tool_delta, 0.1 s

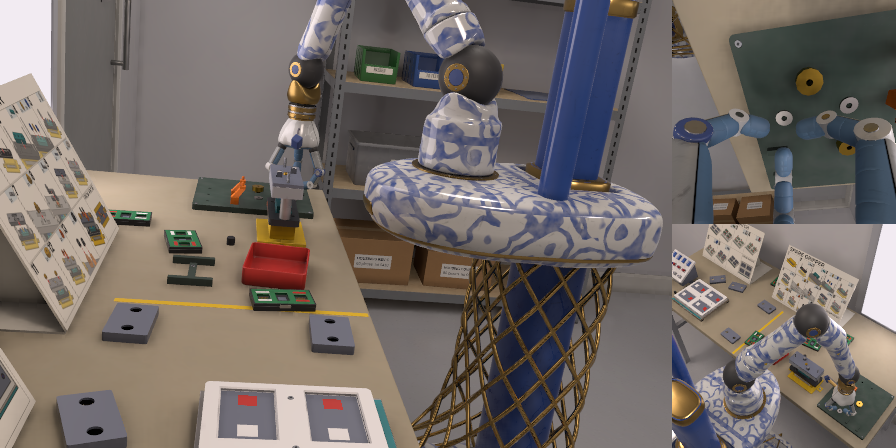R -45 394 1569, 0 100 0, -86 0 51, 29, tips 0 -24 133, 18 11 133, -19 11 132. Base. Camera 426, 3 29 96, 99 -12 0

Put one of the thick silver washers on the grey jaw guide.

R500500500500500500499t500502500i501501500m500501500
